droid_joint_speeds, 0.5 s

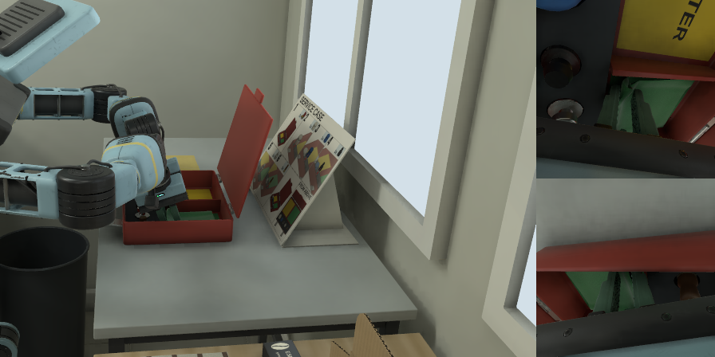R joints 125 31 -94 106 -103 73 165, 548 -76 868, 30 16 -94, -95 -1 -31, 17. L joints 118 20 -86 100 71 -82 -10, 547 10 868, 31 -15 -94, 95 1 31, 17. Torso joints 334. Base. Camera 440 -1477 1533, 21 91 -36, 98 -20 7

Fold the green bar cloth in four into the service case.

[0.01, 0.00, 0.01, 0.01, 0.01, 0.01, 0.00, 0.87, 0.01, 0.00, 0.01, 0.00, 0.01, -0.01, 0.00, 0.89, 0.000, 0.000, 0.000, 0.000]
